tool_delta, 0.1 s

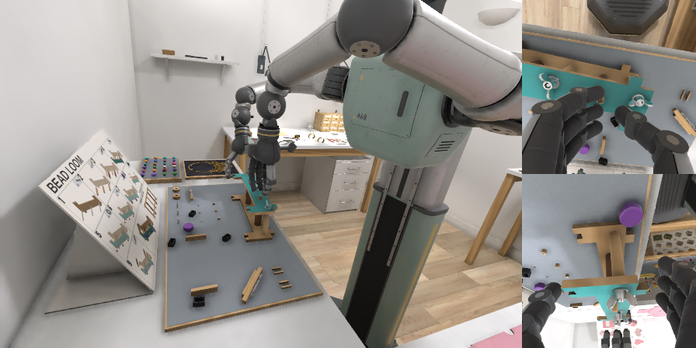R -28 347 860, 16 82 -56, 96 0 26, 108, tips 0 -64 145, 23 62 147, 0 62 146, -23 62 146. L 33 303 661, 0 100 0, 40 0 -92, 12, tips 0 16 145, 23 -14 147, 0 -14 147, -23 -14 147. Camera 456, 3 37 93, 100 -9 0

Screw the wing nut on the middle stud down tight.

R508495495500500500499t500499500i500500500m500499501r500499500 L500500500500500500501t500500500i500500500m500500500r500500500
